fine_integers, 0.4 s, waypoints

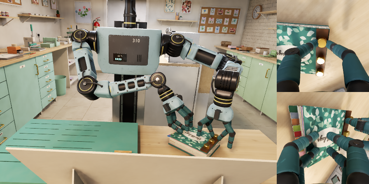R 390 248 59, 39 51 -76, 47 61 64, 14, tips 19 -15 131, 19 15 131, -19 15 131, -19 -15 131. L 449 348 58, 0 0 -100, 63 78 0, 10, tips 16 11 135, 19 -15 133, -19 -56 131, -19 56 131. Base. Camera 1062 40 441, -94 2 -33, 0 100 4
38984,24767,5906,8890,26155,9559,1399,1856,-1502,13128,1857,1517,13063,-1857,1528,13085,-1857,-1496,13132,44908,34789,5772,10473,29611,44,1022,1578,1147,13487,1857,-1495,13316,-1857,-5598,13066,-1857,5611,13097,0,0,0

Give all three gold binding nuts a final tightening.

39197,24734,4756,8917,26166,9426,2921,1856,-3025,13485,1857,1470,13056,-1857,1437,13076,-1857,-3144,13501,44939,34797,5638,10963,29425,41,0,1978,314,12983,1857,-570,13007,-1857,-5648,13060,-1857,5629,13087,5,14,3
